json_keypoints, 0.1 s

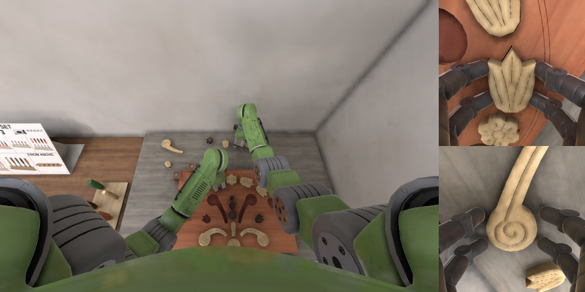R 589 -124 19, 0 0 -100, -91 41 0, 53, tips 18 -34 147, 18 35 146, -18 35 146, -18 -35 147. L 346 15 49, 0 1 -100, 93 36 0, 41, tips 18 28 146, 18 -29 146, -18 -26 146, -18 26 146. Base. Head 0 60. Camera 99 0 835, 49 0 -87, 0 -100 0
{"right": {"points": [588.7, -124.1, 139.4, 622.1, -139.1, 19.4, 555.5, -108.9, 19.4], "thumb": [18.2, -34.2, 146.7], "index": [18.4, 34.9, 146.1], "middle": [-18.4, 35.4, 146.4], "ring": [-18.4, -34.6, 146.7]}, "left": {"points": [345.8, 14.0, 169.0, 374.0, 25.8, 49.1, 317.4, 3.8, 49.0], "thumb": [18.5, 27.9, 145.8], "index": [18.4, -28.8, 145.8], "middle": [-18.4, -26.4, 145.7], "ring": [-18.4, 25.8, 145.8]}, "base": [0.0, 0.0, 0.000], "head": [-0.001, 1.052]}

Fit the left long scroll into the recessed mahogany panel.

{"right": {"points": [589.6, -124.3, 138.6, 613.5, -134.8, 18.6, 566.1, -113.4, 18.6], "thumb": [18.2, -23.2, 146.7], "index": [18.4, 24.5, 146.1], "middle": [-18.4, 23.4, 146.3], "ring": [-18.4, -24.3, 146.7]}, "left": {"points": [345.9, 14.0, 166.5, 373.9, 26.8, 46.6, 317.2, 4.8, 46.5], "thumb": [18.5, 28.9, 145.8], "index": [18.4, -29.8, 145.8], "middle": [-18.4, -27.4, 145.7], "ring": [-18.4, 26.8, 145.8]}}
